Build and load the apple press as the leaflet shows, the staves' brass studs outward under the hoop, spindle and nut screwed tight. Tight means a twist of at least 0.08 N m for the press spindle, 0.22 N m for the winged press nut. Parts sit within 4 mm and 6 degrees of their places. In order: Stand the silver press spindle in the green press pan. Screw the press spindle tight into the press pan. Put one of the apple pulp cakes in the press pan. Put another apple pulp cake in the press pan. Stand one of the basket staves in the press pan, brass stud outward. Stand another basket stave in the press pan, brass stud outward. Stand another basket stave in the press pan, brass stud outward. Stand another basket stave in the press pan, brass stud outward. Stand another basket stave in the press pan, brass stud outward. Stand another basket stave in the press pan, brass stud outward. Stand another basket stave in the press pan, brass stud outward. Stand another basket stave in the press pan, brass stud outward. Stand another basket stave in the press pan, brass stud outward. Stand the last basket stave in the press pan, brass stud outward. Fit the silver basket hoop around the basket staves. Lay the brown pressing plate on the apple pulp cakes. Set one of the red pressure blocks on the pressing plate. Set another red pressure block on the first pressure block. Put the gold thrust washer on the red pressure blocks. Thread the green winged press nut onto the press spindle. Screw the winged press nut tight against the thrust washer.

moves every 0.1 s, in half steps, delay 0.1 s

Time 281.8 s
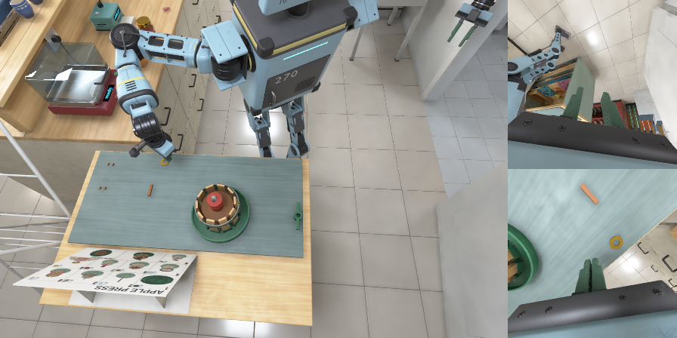C562 R412730377500600500421500561000e383661447 L688703493470587461576497435034e637646552

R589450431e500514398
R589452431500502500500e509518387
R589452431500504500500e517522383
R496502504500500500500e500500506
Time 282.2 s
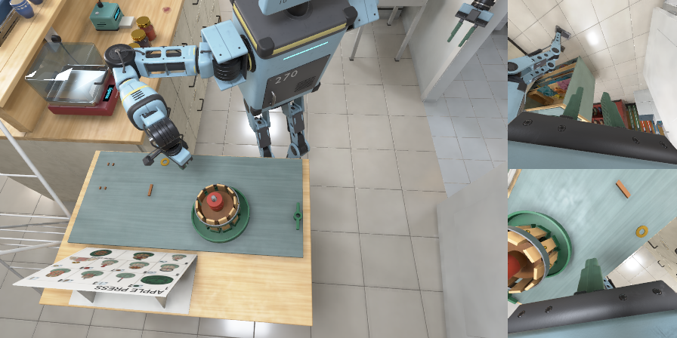C562 R432719362499600500422500563000e385665423 L688703493470587461576497435034e637646552

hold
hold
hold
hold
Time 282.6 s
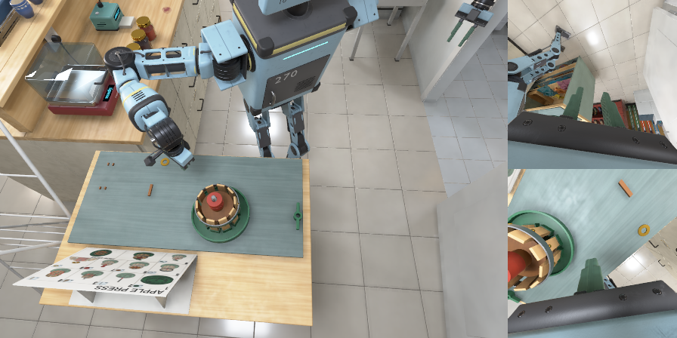C562 R426722367499600499422500562000e383664430 L688703493470587461576497435034e637646552

R488490508500490500540
R470482524500478500540
R451496541500474500540
R435518553501474499540
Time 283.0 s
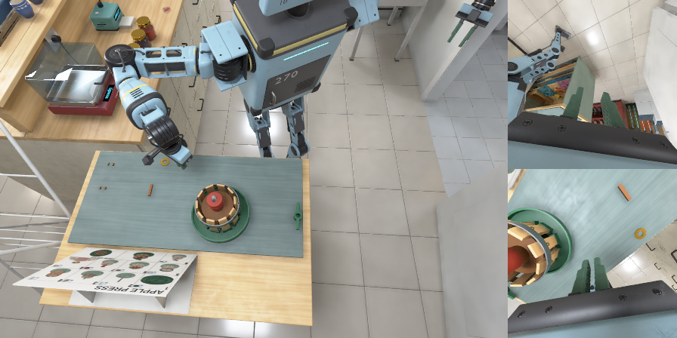C562 R422720370499600499415500553024e383662438 L688703493470587461576497435034e637646552

R426536558501476499500e502494592
R423548561500478500500e508500590
R424558559500478500500e511502581
R429564558500478500500e513502566
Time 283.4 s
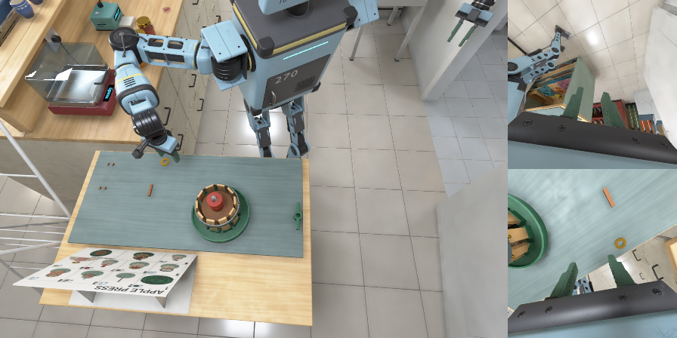C562 R404730384500600500407500536057e384662457 L688703493470587461576497435034e637646552

R439564549500478500500e511506552
R451562538500478500500e508508533
R470550524500482500500e503508516
R485536513500486500500e501506504
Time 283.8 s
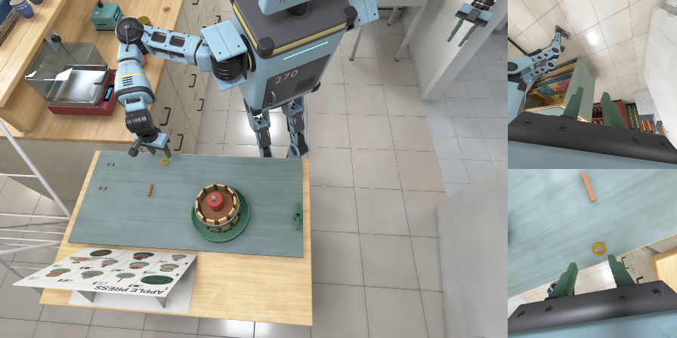C562 R393743393500600500402500521057e386663465 L688703493470587461576497435034e637646552

R494520505501492501500e499504499
R499508501
R500502500500498500500
hold
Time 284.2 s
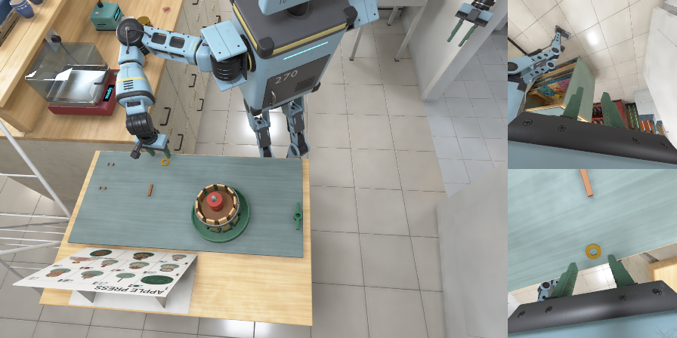C562 R393746393500600500401500516057e386664465 L688703493470587461576497435034e637646552

hold
R497518497
R495538497500502500500
R495544497
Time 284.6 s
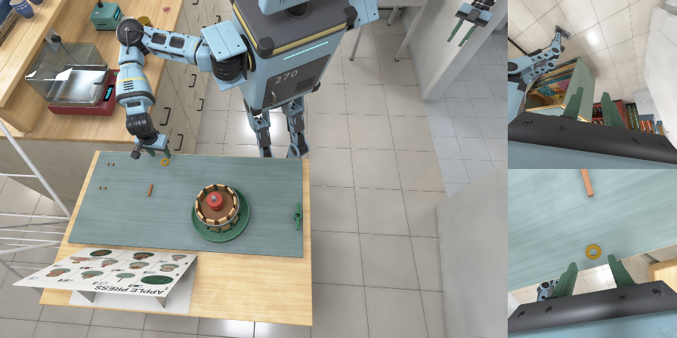C562 R392750393500600500401500517057e385665463 L688703493470587461576497435034e637646552

R497540497e496518490
R499536499497500500500
R499530499497500500460
R500516500500500500460
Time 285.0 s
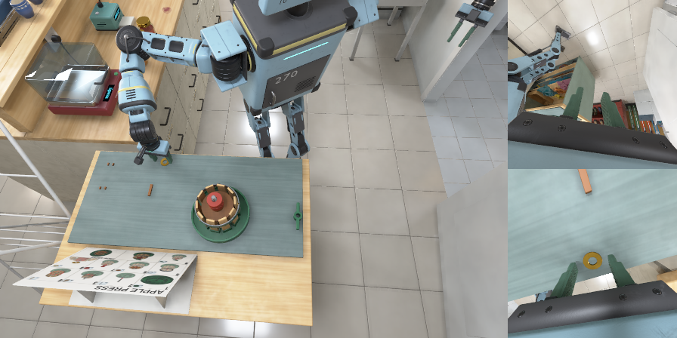C562 R391758393500600499401500517056e385668461 L688703493470587461576497435034e637646551

R501506499500500500460
R500502500500500500460
hold
hold
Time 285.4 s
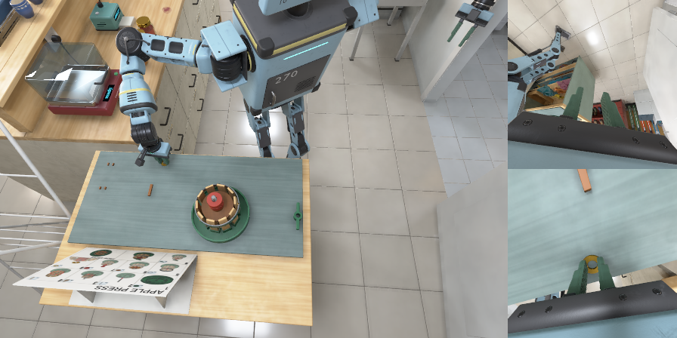C562 R392759393500600500401500517005e384668461 L688703493470587461576497435034e637646552

hold
hold
R500500500500500500540
R500498500500500500540
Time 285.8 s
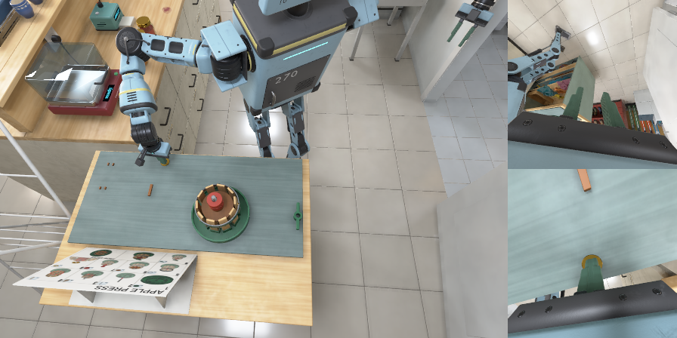C562 R392759393500600500401500517014e384668461 L688703493470587461576497435034e637646552

R500498500500500500540
R500500500500500500531
R500504500
R501506501
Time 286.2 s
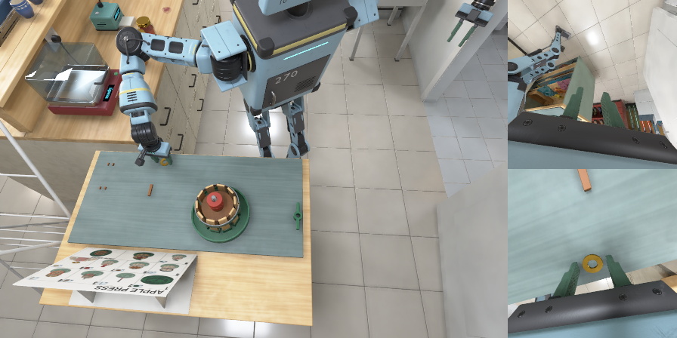C562 R391759393500600500401500517052e384668461 L688703493470587461576497435034e637646552

R503506500
R500506500
R500504500
hold
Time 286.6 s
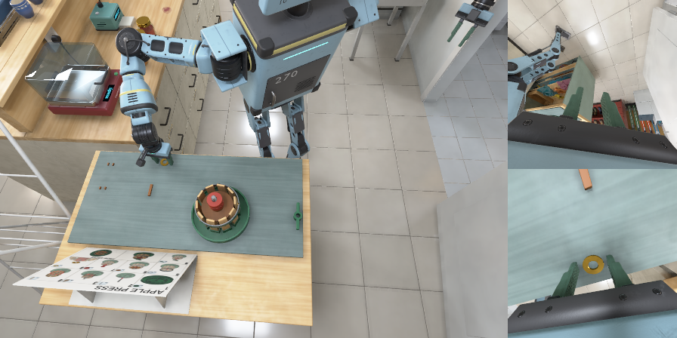C562 R392760393500600500401500517052e384668460 L688703493470587461576497435034e637646552

hold
R500502500500500500460
R500502500500500500460
R500502500500500500460
R499502501500500500463
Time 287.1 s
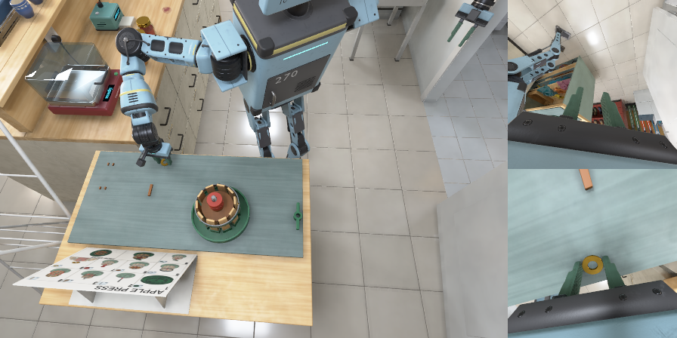C562 R392760393500600500401500517037e384668460 L688703493470587461576497435034e637646551

hold
hold
R499480501
R501456499500502500500e505490514
R518440487500510500500e501490507
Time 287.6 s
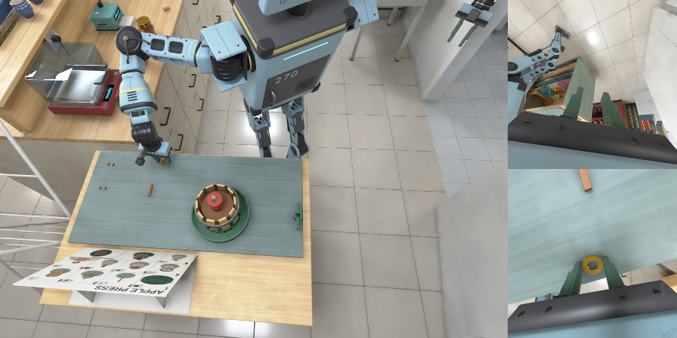C562 R392754392500600500402500519037e385667462 L688703493470587461576497435034e637646551

R535434474500518500500e498490489
R553432458500520500500e493492468
R570434446501518499500e490498447
R576436441501516499500e490502431
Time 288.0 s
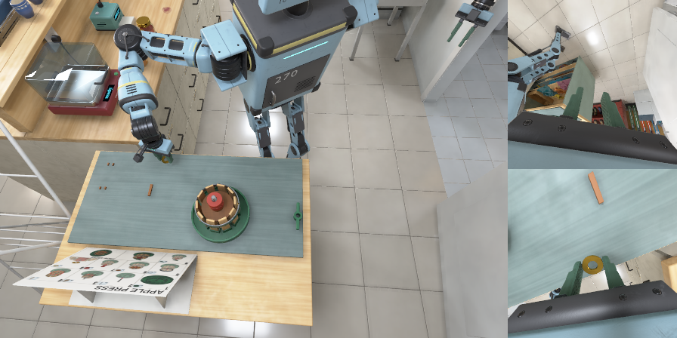C562 R405739382500600500405500532037e384665456 L688703493470587461576497435034e637646552

R577440439500516500500e492504422
R580442439500514500500e495506413
R581446438500512500500e500508406
R580448437500514500500e506510401
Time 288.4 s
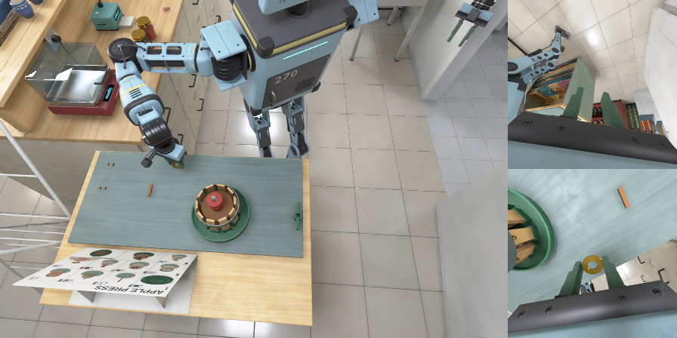C562 R422726369500600500409500542037e382666438 L688703493470587462576497435034e637646552

R582450435500514500500e513512395
R582450435501514499500e522512389
R583452437500514500500
R584456435500514500500
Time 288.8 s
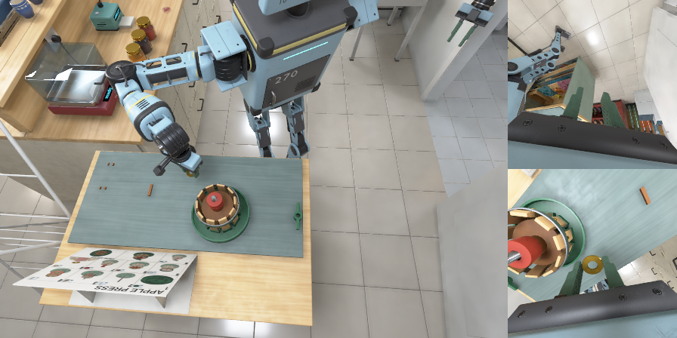C562 R438717357500600500414500551037e387669414 L688703493470587461576497435034e637646552

R584462435500516500500
R579470438500516500500
R570480446500518500500
R550494460499518499500
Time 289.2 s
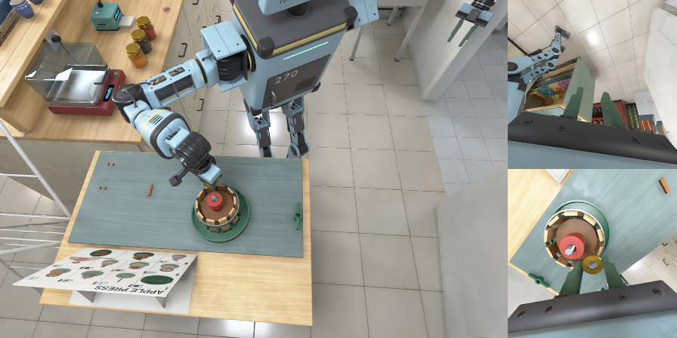C562 R457710342500600501422500563037e398671393 L688703493470587462576497435034e637646552

R531508478497516500500
R515510490499510501500
R504504496500504500500
hold
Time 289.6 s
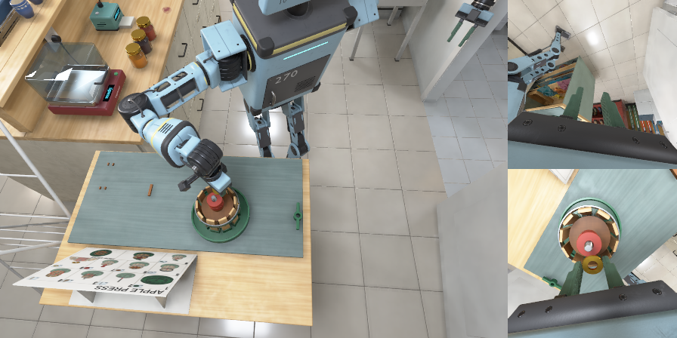C562 R460711340500600500426500567037e402672388 L688703493470587461576497435034e637646552

R500500500
hold
hold
R490502485499500501500
R479504473496500504500
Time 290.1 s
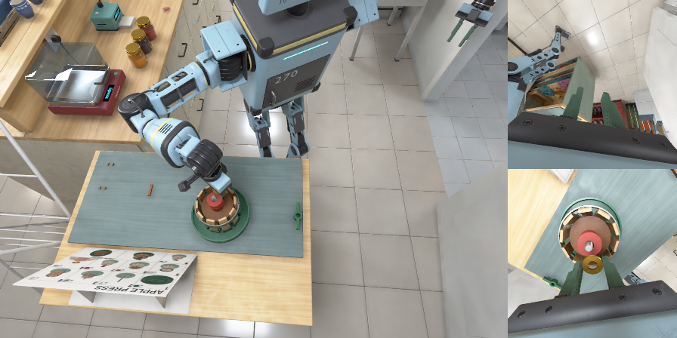C562 R458711338499600499426500567037e402672388 L688703493470587461576497435034e637646552

R480506475496500504500
R487506485497500503500
R493508493
R497510497499500501500
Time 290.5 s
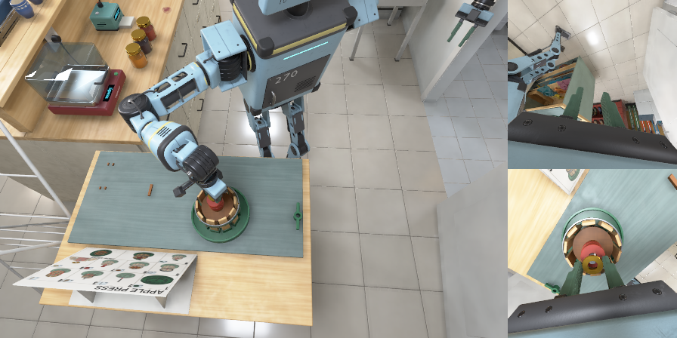C562 R456713335498600497426500567037e402672388 L688703493470587461576497435034e637646552

R500512500
R501512501
R500510500
R500512500
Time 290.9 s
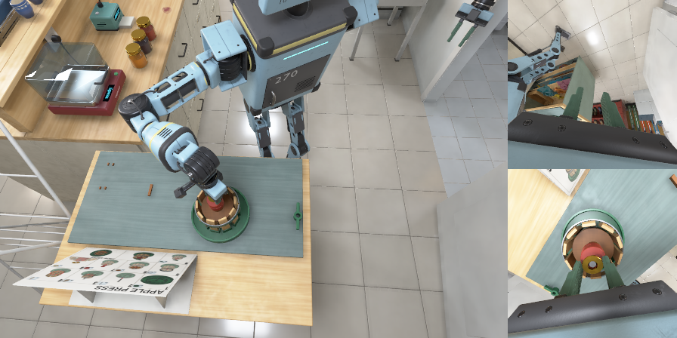C562 R456715335497600497426500567037e401672389 L688703493470587461576497435034e637646552

R501510501
hold
hold
R500512500
R497520497
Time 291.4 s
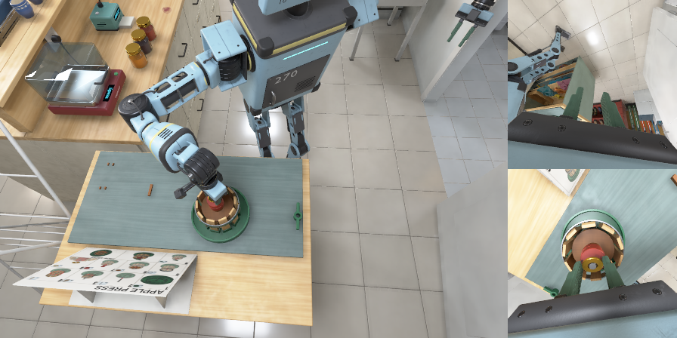C562 R455715335497600497426500568037e401672389 L688703493470587461576497435034e637646552

R497524497500500500500
R497516497
R499510499
R499510499
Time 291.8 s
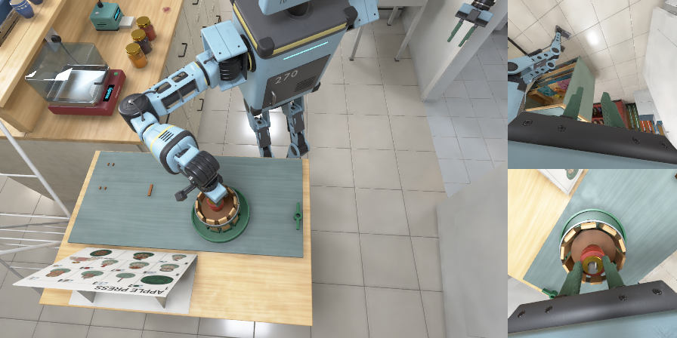C562 R455719335497600497426500568037e401673389 L688703493470587461576497435034e637646552

hold
hold
hold
R499502499
hold
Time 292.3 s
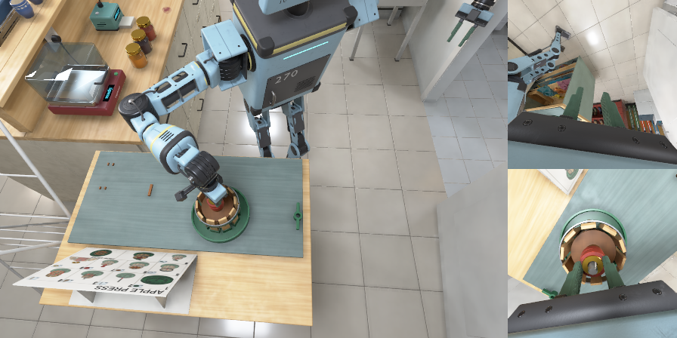C562 R455719335497600497426500568037e401673389 L688703493470587461576497435034e637646552

hold
hold
R500500500500500500500
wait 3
R500500500500500500515
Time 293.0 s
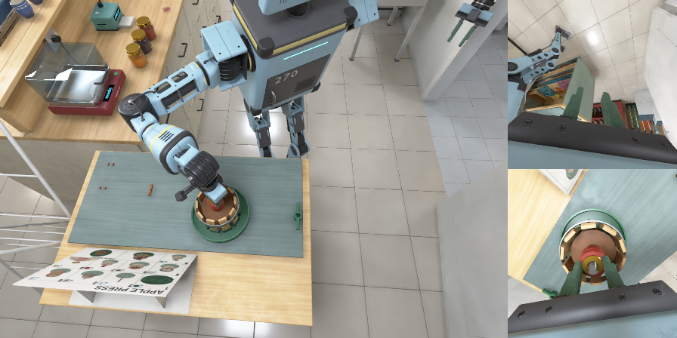C562 R455719335497600497426500568037e401673389 L688703493470587461576497435034e637646552

R500500500500500500511
hold
hold
hold
R500492500
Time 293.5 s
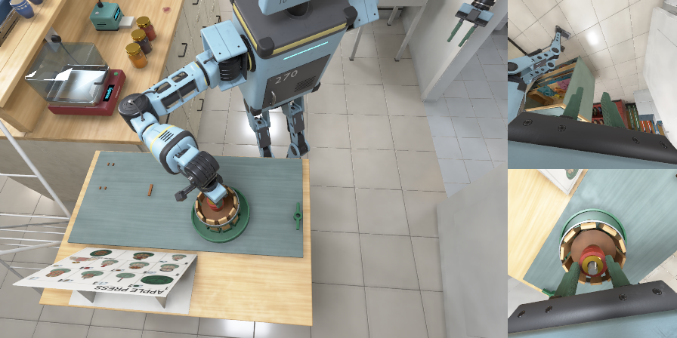C562 R455719335497600497426500568048e401673389 L688703493470587461576497435034e637646552

R500478500
R501464499500498500500
R503456500500496500500
R523452498501488501500
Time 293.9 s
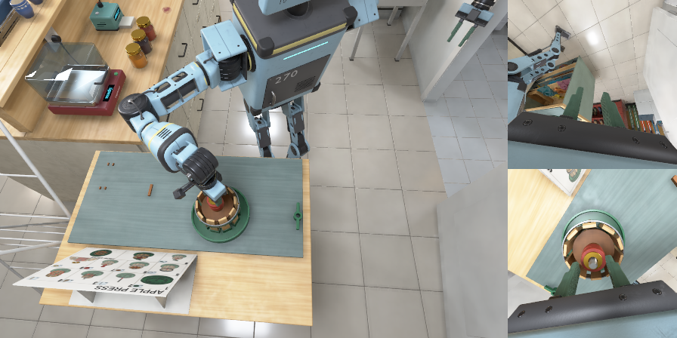C562 R455712335498600497425500566048e402672388 L688703493470587461576497435034e637646552

R554450497503478500500
R585466496503472500500
R605490495501472499505
R614514495501476499500
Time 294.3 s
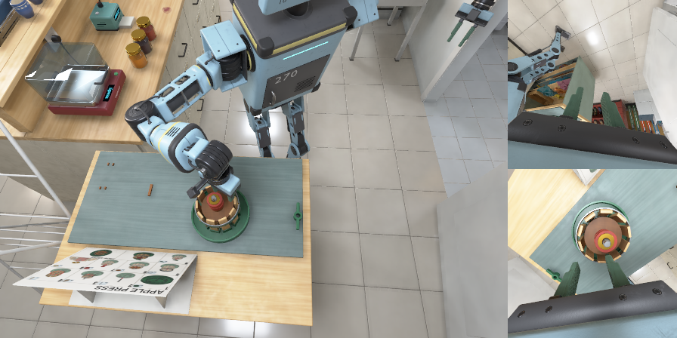C562 R472705334498600498414500551048e412672378 L688703493470587461576497435034e637646552

R614528495501478499500e575508446
R611538495500480500500e578510452
R608544495500482500500e579516456
R606552496501482499500e580522463
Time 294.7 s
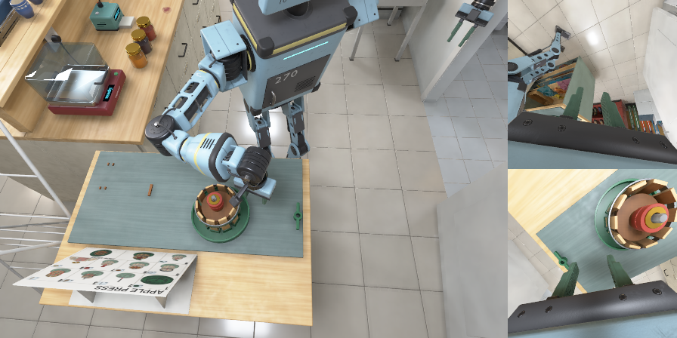C562 R499714333498600499407499536053e430675367 L688703493470587462576497435034e637646552

R604560496501480499500e580526469
R598564496500480497503e578526476
R591574497501480499500
R580576496500480497497
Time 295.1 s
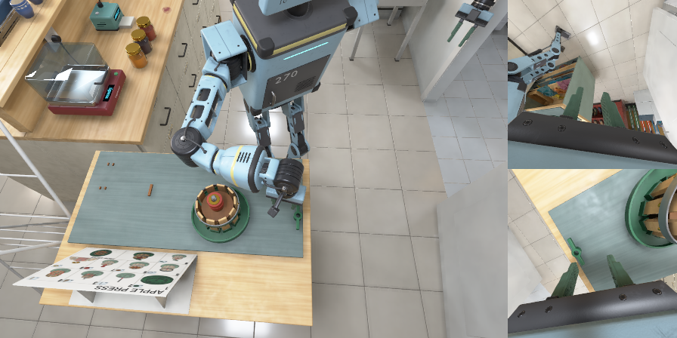C562 R518726332499600500403499523056e448681361 L688703493470587461576497435034e637646551

R564580497499480499500
R541570498499482499500
R520554498501486499500
R507532499501490499500
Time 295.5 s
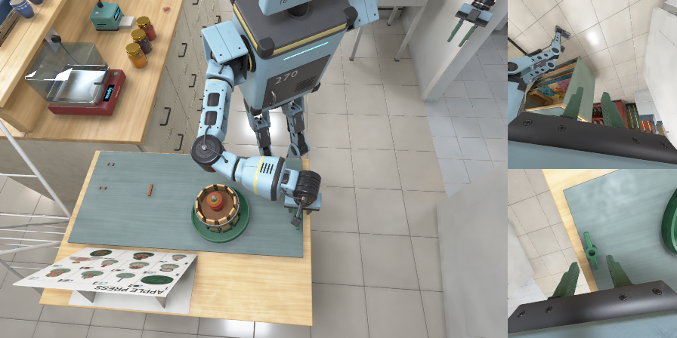C562 R528742331500600501400500509051e457688360 L688703493470587461576497435034e637646551

R503516500
hold
hold
R497504500
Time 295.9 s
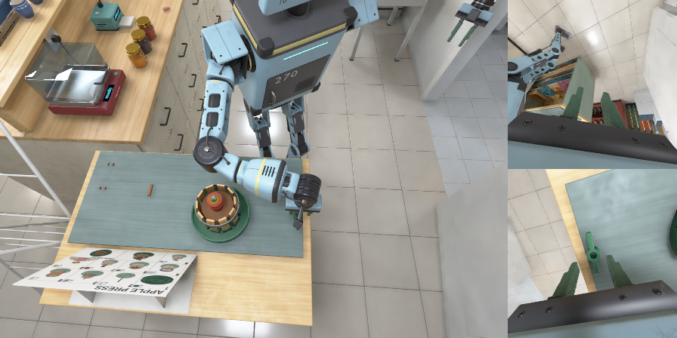C562 R529743331500600500400500508051e457689361 L688703493470587461576497435034e637646552

R497522503
R498540504497498500500
R498546504
R500542503
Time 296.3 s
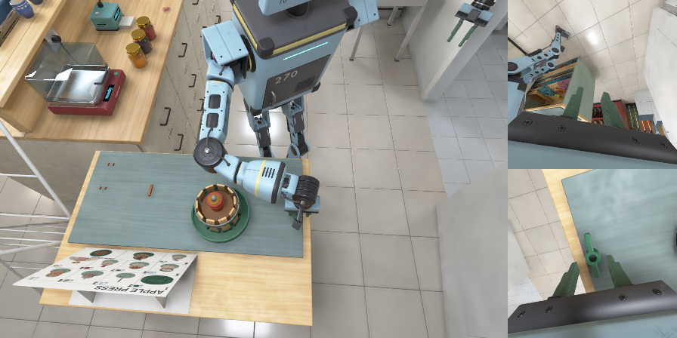C562 R528750332500600499400500507051e457692361 L688703493470587461576497435034e637646551

R500538503
R500532500500500500460
R500520500500500500460
R500506500500500500460
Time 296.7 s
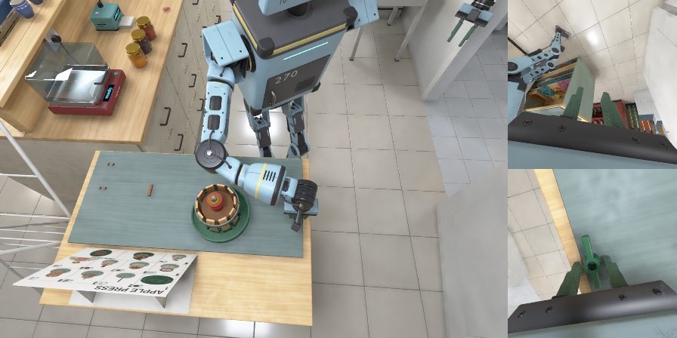C562 R528757332500600499400500507032e457695362 L688703493470587461576497435034e637646552

R500500500500500500468
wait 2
R500476500e496482496
R496450501
R477426502500502500500
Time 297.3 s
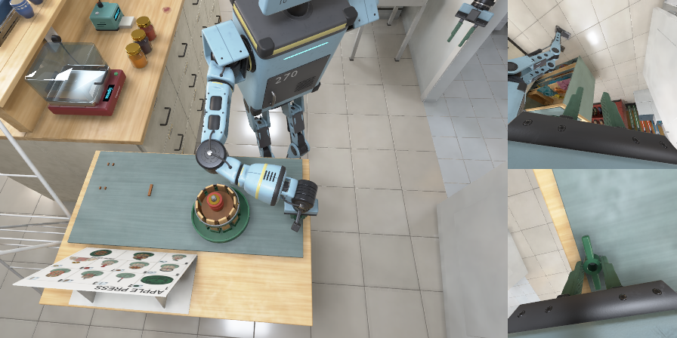C562 R528752332500600499400500507032e456692361 L688703493470587461576497435034e637646551

R454418506500506500500
R430414506500506500500
R410418508501506499500
R399420510
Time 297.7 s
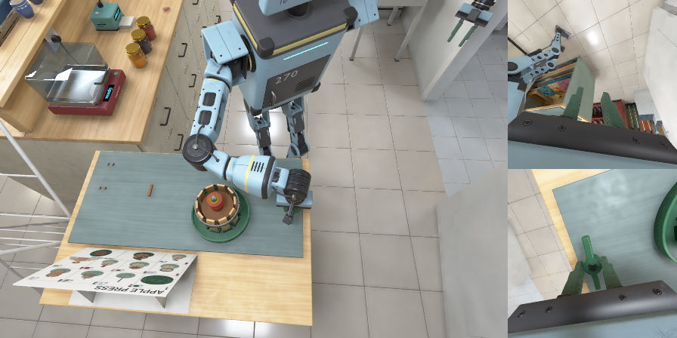C562 R517736333500600499401500511032e442684363 L688703493470587461576497435034e637646552

R396424512501504501500
R395428511501504501500
R393430509501506501500e417462542
R389434511501506501500
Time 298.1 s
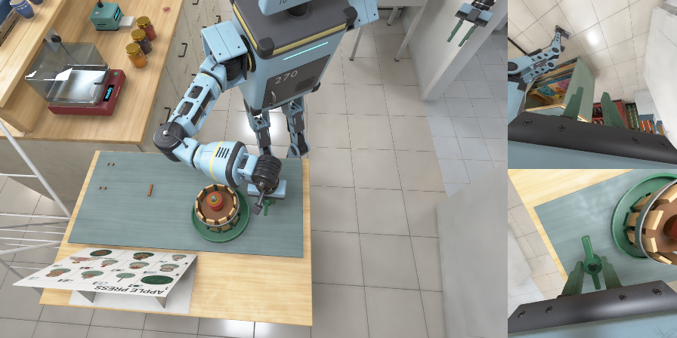C562 R494720336501600499401501514032e423677371 L688703493470587461576497435034e637646552

R389438511501504501500
R392450511501504501500
R402462510500506500500
R429484507500506500500
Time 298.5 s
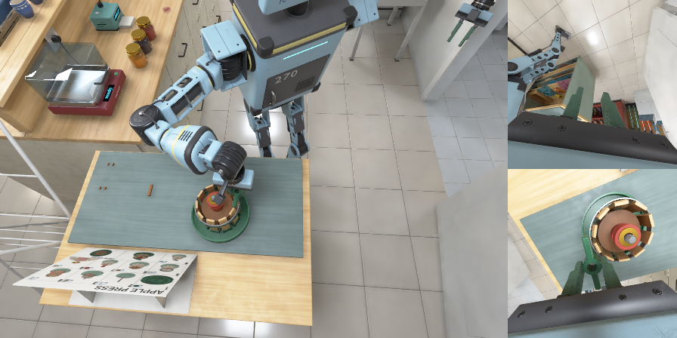C562 R470708338500600499402500518032e407672383 L688703493470587461576497435034e637646552

R456502505501504501500
R479508503501504501500
R492504500
R497500500
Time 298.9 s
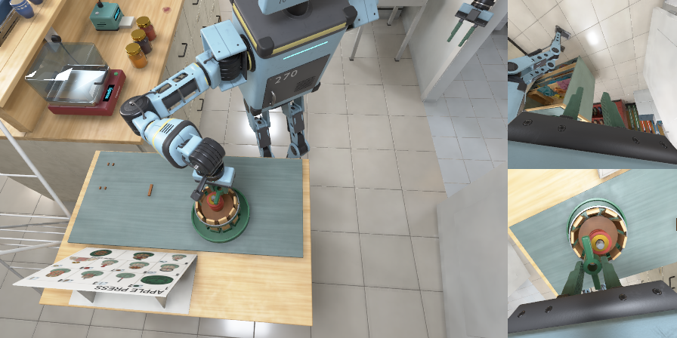C562 R462708339500600500402500521032e403672386 L688703493470587461576497435034e637646552

hold
hold
hold
R486500491
R474502480497500500500
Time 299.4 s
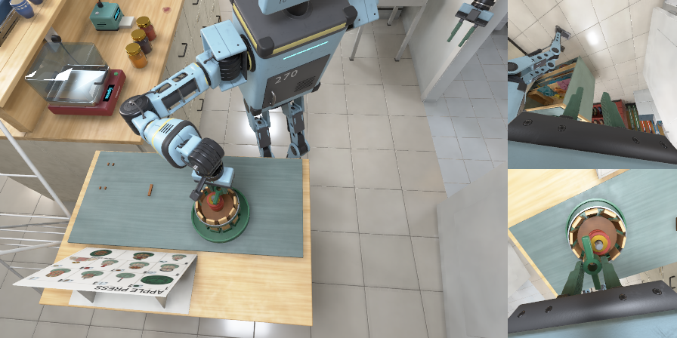C562 R461708339500600500402500521032e403672387 L688703493470587461576497435034e637646552

R471504480
R478504485
R491506492
R497508497
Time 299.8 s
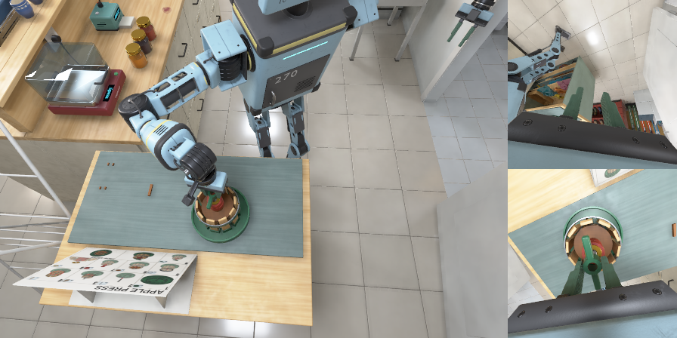C562 R456709335500600499402501521032e402672388 L688703493470587461576497435034e637646552

hold
hold
hold
R501502501
R501504501
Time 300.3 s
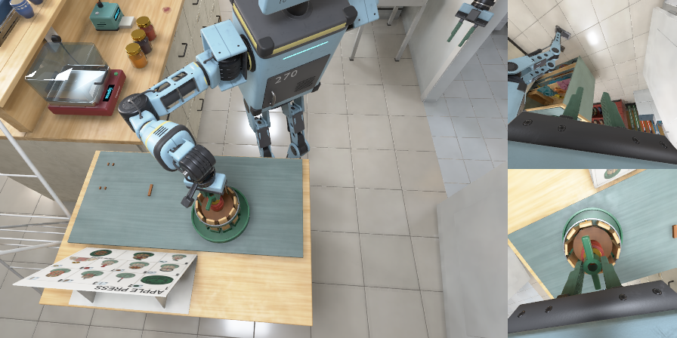C562 R456710335500600499402500521032e402672388 L688703493470587461576497435034e637646552

R500508500
R500508500
R500508500
R500506500
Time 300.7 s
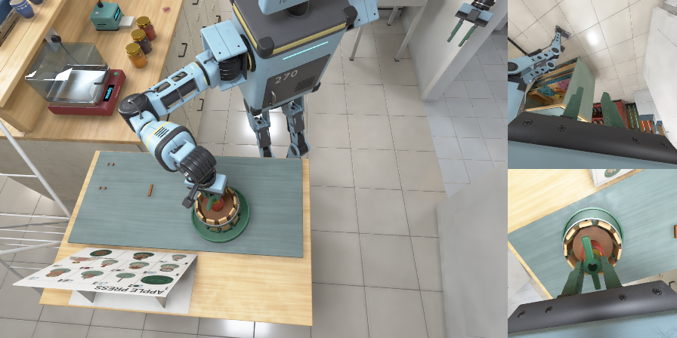C562 R456712335500600499402500521032e401672389 L688703493470587461576497435034e637646552

R499506501
R500506500
R501508501500500503500
R500498500500500500500
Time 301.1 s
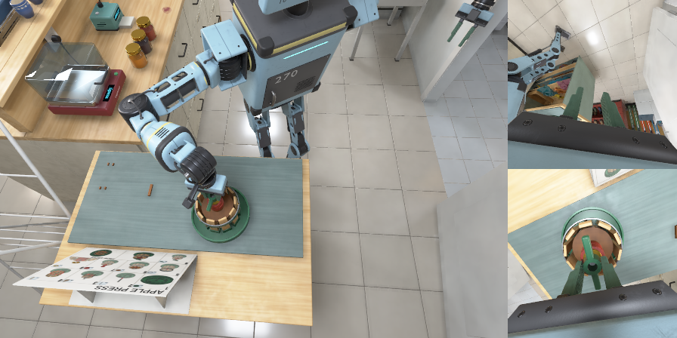C562 R456713335499600498402500521032e401672389 L688703493470587461576497435034e637646552

hold
hold
hold
hold
hold
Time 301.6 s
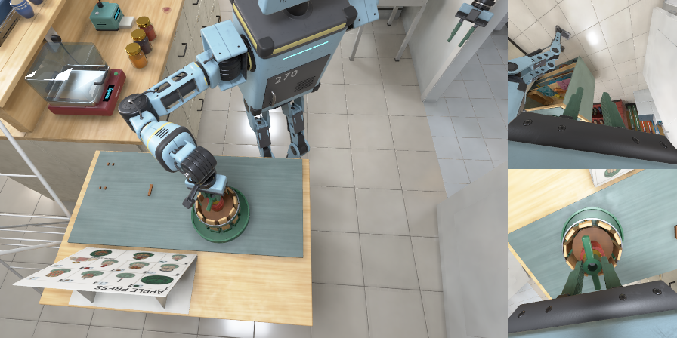C562 R456713335500600498402500521032e401672389 L688703493470587461576497435034e637646552

R501500501500542500500
R501500501500586500500
R500500500499602499500
R500500500499604499500
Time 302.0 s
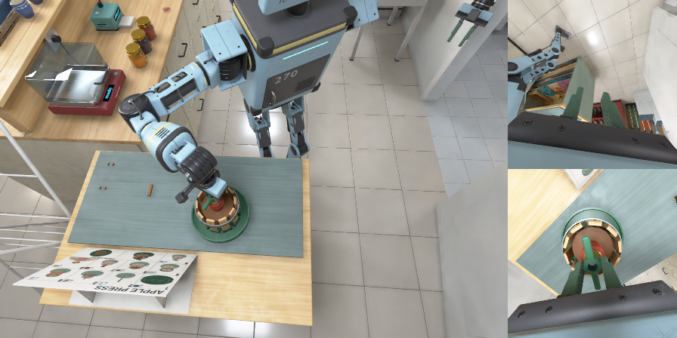C562 R456713335499600499432500573032e402673389 L688703493470587461576497435034e637646552

R500500500499604499500
R500500500499604499500
R501500499497604497500
R501500499497598497514
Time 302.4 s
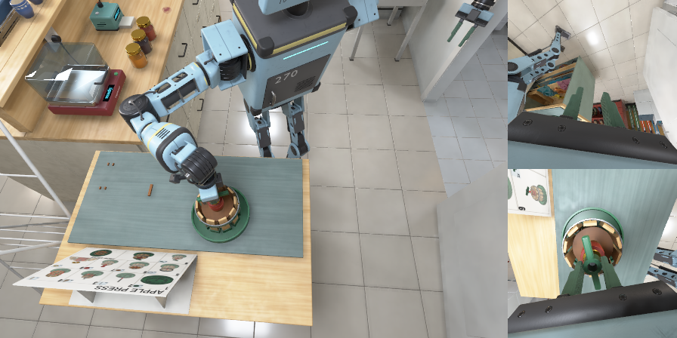C562 R456713335499600499503501600032e402673388 L688703493470587461576497435034e637646552

R501500499499560499511
R500500500497520500500
hold
R500498500500500500500
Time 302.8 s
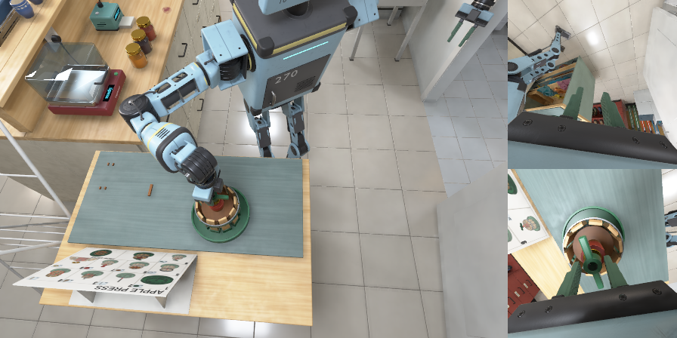C562 R456713335499600498521502598043e401673389 L688703493470587461576497435034e637646552

R500482500
R499468493500500500469
R486476464e512492487
R474490438500500500472
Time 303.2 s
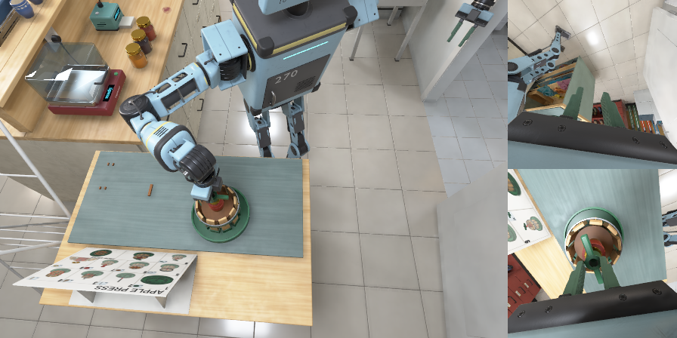C562 R454708330499600499521502598007e403672387 L688703493470587461576497435034e637646552

R479500452
R492504483
hold
R500502503
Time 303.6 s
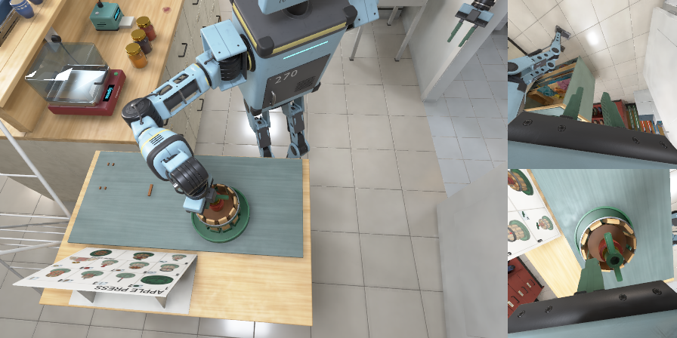C562 R452708326499600499521501598000e405672385 L688703493470587461576497435034e638646552

R494518503
R488532505
R479536516
R474530531
